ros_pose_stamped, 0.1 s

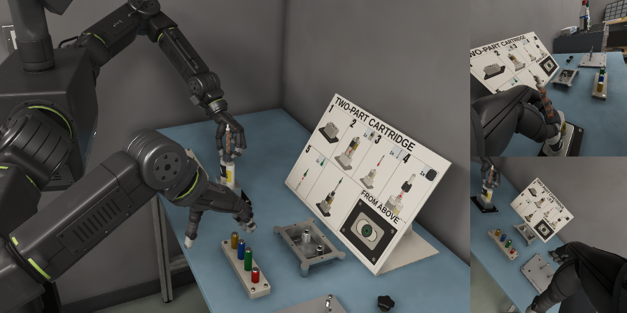R 370 -343 283, 0 0 -100, 91 42 0, 81, tips 13 -10 103, 18 89 104, 3 90 105, -11 90 102, -24 88 86. L 443 159 141, -19 -41 -89, -91 42 1, 20, tips 13 -25 104, 21 -58 105, 4 -57 104, -9 -36 47, -18 -35 42. Camera 328 -943 772, 11 86 -50, 99 -12 0
right_pose: {position: {x: 0.3704, y: -0.3433, z: 0.2834}, orientation: {x: 0.537, y: 0.843, z: 0.000, w: 0.001}}
right_gripper: {position: 0.0806}
right_thumb: {thumb_x: 0.0126, thumb_y: -0.0103, thumb_z: 0.1033}
right_index: {index_x: 0.0177, index_y: 0.0890, index_z: 0.1043}
right_middle: {middle_x: 0.0033, middle_y: 0.0895, middle_z: 0.1053}
right_ring: {ring_x: -0.0105, ring_y: 0.0899, ring_z: 0.1022}
right_little: {little_x: -0.0237, little_y: 0.0879, little_z: 0.0858}
left_pose: {position: {x: 0.4429, y: 0.1587, z: 0.1413}, orientation: {x: 0.524, y: -0.820, z: 0.122, w: 0.196}}
left_gripper: {position: 0.0203}
left_thumb: {thumb_x: 0.0133, thumb_y: -0.0246, thumb_z: 0.1040}
left_index: {index_x: 0.0207, index_y: -0.0578, index_z: 0.1052}
left_middle: {middle_x: 0.0044, middle_y: -0.0572, middle_z: 0.1042}
left_ring: {ring_x: -0.0086, ring_y: -0.0363, ring_z: 0.0470}
left_little: {little_x: -0.0182, little_y: -0.0353, little_z: 0.0423}

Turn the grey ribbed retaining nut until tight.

right_pose: {position: {x: 0.3706, y: -0.3431, z: 0.2835}, orientation: {x: 0.537, y: 0.843, z: 0.000, w: 0.001}}
right_thumb: {thumb_x: 0.0125, thumb_y: -0.0103, thumb_z: 0.1033}
left_pose: {position: {x: 0.4433, y: 0.1577, z: 0.1404}, orientation: {x: 0.439, y: -0.867, z: 0.105, w: 0.210}}
left_gripper: {position: 0.0055}
left_thumb: {thumb_x: 0.0137, thumb_y: -0.0410, thumb_z: 0.0989}
left_index: {index_x: 0.0192, index_y: -0.0495, index_z: 0.1031}
left_middle: {middle_x: 0.0045, middle_y: -0.0511, middle_z: 0.1024}
left_ring: {ring_x: -0.0088, ring_y: -0.0365, ring_z: 0.0470}
left_little: {little_x: -0.0178, little_y: -0.0353, little_z: 0.0423}
